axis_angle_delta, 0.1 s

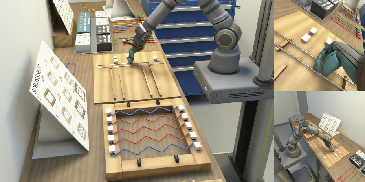R 487 -199 14, 27 20 -94, 0 -98 -21, 0, tips 15 32 90, 16 44 91, 5 37 59. Base. Camera 621 1302 743, -10 -86 -51, -99 12 -2

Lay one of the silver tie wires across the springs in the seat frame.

position: 0.0 0.0 0.2; gripper: 0.0; thumb: 0.0 0.4 -0.2; index: 0.0 -0.4 -0.2; middle: 0.0 0.0 -0.3
